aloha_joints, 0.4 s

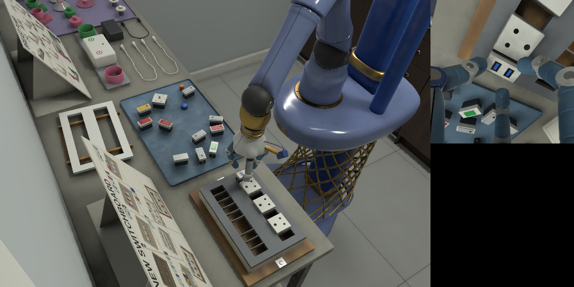R joints -23 25 -1 111 0 44 21, 457 160 94, 1 0 -100, 100 1 1, 39, tips 0 -27 147, 24 14 146, -24 14 146. Torso joints 523. Base. Camera 891 677 927, -36 -57 -74, -87 49 5
[-0.403, 0.437, -0.020, 1.938, 0.002, 0.761, 0.371, 0.27, 0.000, -0.027, 0.147, 0.024, 0.014, 0.146, -0.024, 0.014, 0.146, 0.523, 0.000, 0.000, 0.000]

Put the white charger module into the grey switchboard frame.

[-0.403, 0.435, -0.020, 1.938, 0.002, 0.763, 0.371, 0.19, 0.000, -0.020, 0.147, 0.018, 0.011, 0.146, -0.018, 0.010, 0.146, 0.523, 0.000, 0.000, 0.000]
